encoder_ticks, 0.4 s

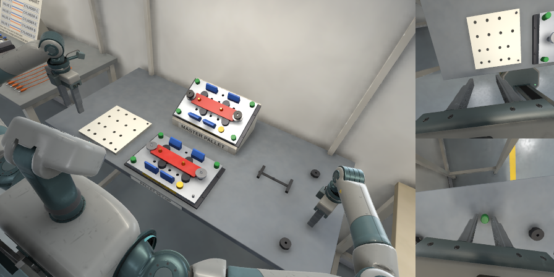R joints 100 67 -104 89 -86 86 -53, 594 -525 21, 0 0 -100, -97 26 0, 39. L joints 104 84 -76 120 106 -113 40, 399 492 185, 0 0 -100, 0 -100 0, 66. Torso joints 623. Base. Camera -45 -347 867, 64 31 -71, 52 -85 9
3186,2807,869,3062,1071,3022,1442,39,3230,3007,1188,3418,3257,759,2503,66,623,0,0,2048

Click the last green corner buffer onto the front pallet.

3186,2809,869,3064,1069,3020,1443,0,3230,3007,1188,3418,3257,759,2503,66,623,0,0,2048
